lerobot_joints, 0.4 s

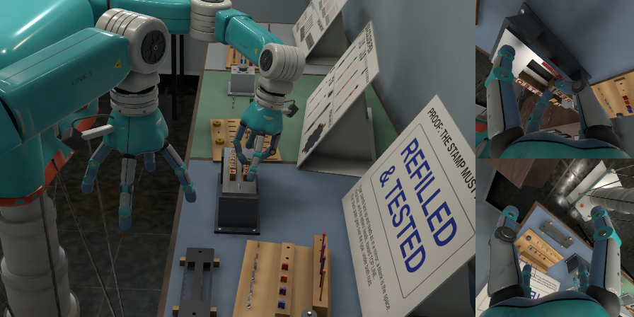R joints 78 87 -52 126 111 -99 -29, 340 -319 251, 0 0 -100, 0 100 0, 126, tips 0 -73 123, 72 0 123, 0 72 123, -72 0 123. L joints 86 26 -73 69 -78 90 65, 479 43 110, -22 -9 -97, 97 7 -23, 7, tips 0 9 123, 77 0 121, 0 -11 123, -76 0 122. Torso joints 456. Base. Camera 516 -965 678, -5 87 -49, 100 9 5
{"right_j1.pos": 78.0, "right_j2.pos": 86.7, "right_j3.pos": -51.6, "right_j4.pos": 126.2, "right_j5.pos": 111.5, "right_j6.pos": -98.9, "right_j7.pos": -29.4, "right_grip.pos": 100, "right_thumb_x.pos": 0.0, "right_thumb_y.pos": -72.6, "right_thumb_z.pos": 123.2, "right_index_x.pos": 72.4, "right_index_y.pos": 0.0, "right_index_z.pos": 123.3, "right_middle_x.pos": 0.0, "right_middle_y.pos": 72.4, "right_middle_z.pos": 123.3, "right_ring_x.pos": -72.4, "right_ring_y.pos": 0.0, "right_ring_z.pos": 123.3, "left_j1.pos": 85.9, "left_j2.pos": 25.5, "left_j3.pos": -72.8, "left_j4.pos": 69.4, "left_j5.pos": -78.5, "left_j6.pos": 90.3, "left_j7.pos": 64.9, "left_grip.pos": 6, "left_thumb_x.pos": 0.0, "left_thumb_y.pos": 9.2, "left_thumb_z.pos": 122.9, "left_index_x.pos": 76.5, "left_index_y.pos": 0.0, "left_index_z.pos": 121.3, "left_middle_x.pos": 0.0, "left_middle_y.pos": -11.1, "left_middle_z.pos": 122.9, "left_ring_x.pos": -76.5, "left_ring_y.pos": 0.0, "left_ring_z.pos": 121.6, "t1.pos": 455.7, "forward.pos": 0.0, "left.pos": 0.0, "turn_left.pos": 0.0}

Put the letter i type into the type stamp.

{"right_j1.pos": 78.0, "right_j2.pos": 86.7, "right_j3.pos": -51.6, "right_j4.pos": 126.1, "right_j5.pos": 111.5, "right_j6.pos": -98.9, "right_j7.pos": -29.5, "right_grip.pos": 100, "right_thumb_x.pos": 0.0, "right_thumb_y.pos": -72.5, "right_thumb_z.pos": 123.2, "right_index_x.pos": 72.3, "right_index_y.pos": 0.0, "right_index_z.pos": 123.3, "right_middle_x.pos": 0.0, "right_middle_y.pos": 72.3, "right_middle_z.pos": 123.3, "right_ring_x.pos": -72.3, "right_ring_y.pos": 0.0, "right_ring_z.pos": 123.3, "left_j1.pos": 86.4, "left_j2.pos": 28.5, "left_j3.pos": -74.7, "left_j4.pos": 79.9, "left_j5.pos": -85.3, "left_j6.pos": 84.7, "left_j7.pos": 72.4, "left_grip.pos": 0, "left_thumb_x.pos": 0.0, "left_thumb_y.pos": 0.3, "left_thumb_z.pos": 117.8, "left_index_x.pos": 76.4, "left_index_y.pos": 0.0, "left_index_z.pos": 121.4, "left_middle_x.pos": 0.0, "left_middle_y.pos": 2.0, "left_middle_z.pos": 115.7, "left_ring_x.pos": -76.1, "left_ring_y.pos": 0.0, "left_ring_z.pos": 121.7, "t1.pos": 455.7, "forward.pos": 0.1, "left.pos": 0.0, "turn_left.pos": 0.0}
